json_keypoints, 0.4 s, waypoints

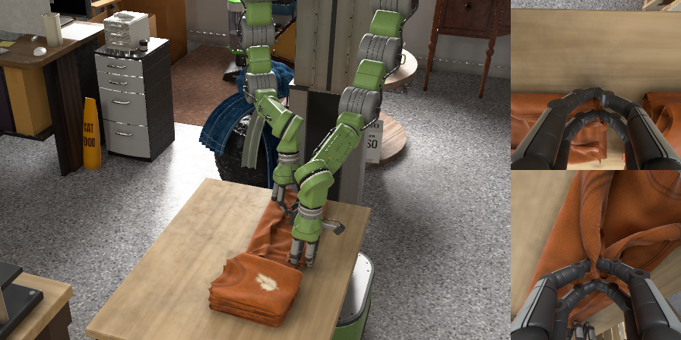R 401 15 35, 16 13 -98, -61 79 0, 0, tips 18 -9 144, 18 7 143, -18 5 142, -18 -5 143. L 594 104 24, 0 -5 -100, 100 0 0, 0, tips 19 3 147, 18 -6 148, -18 -4 145, -18 11 147. Base. Camera 1822 387 1024, -82 -28 -50, -33 94 1
{"right": {"points": [382.3, -0.5, 152.9, 407.5, 7.0, 35.4, 395.2, 22.8, 35.5], "thumb": [18.4, -9.5, 144.0], "index": [18.4, 6.6, 142.9], "middle": [-18.4, 4.6, 142.5], "ring": [-18.4, -5.2, 142.7]}, "left": {"points": [593.6, 109.9, 143.6, 604.0, 103.6, 23.8, 584.0, 103.6, 23.8], "thumb": [18.9, 2.9, 147.2], "index": [18.4, -6.2, 147.5], "middle": [-18.4, -3.6, 145.1], "ring": [-18.4, 11.2, 146.7]}, "base": [0.0, 0.0, 0.000]}

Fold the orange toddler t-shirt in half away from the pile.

{"right": {"points": [382.2, -1.6, 150.3, 407.6, 6.2, 32.9, 395.3, 22.0, 33.0], "thumb": [18.5, 11.2, 132.7], "index": [18.4, -21.6, 125.6], "middle": [-18.4, -20.7, 126.0], "ring": [-18.4, 21.5, 126.2]}, "left": {"points": [593.7, 109.8, 143.6, 604.0, 103.5, 23.8, 584.0, 103.6, 23.7], "thumb": [18.8, -25.9, 128.0], "index": [18.4, 33.6, 118.9], "middle": [-18.4, 30.6, 121.0], "ring": [-18.4, -26.9, 121.6]}}
